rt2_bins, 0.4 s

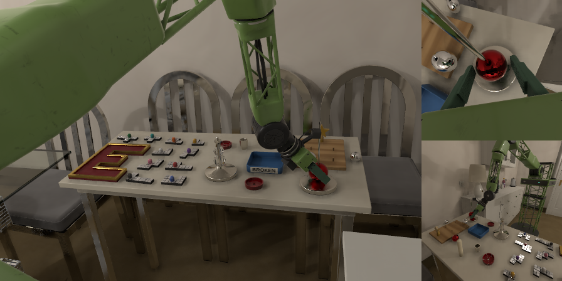R 998 -96 42, 49 -41 -77, -65 -76 0, 73. Base. Camera 58 -339 601, 76 50 -41, 51 -86 -10

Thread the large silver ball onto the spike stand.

0 115 140 151 128 128 128 76 128 128 128
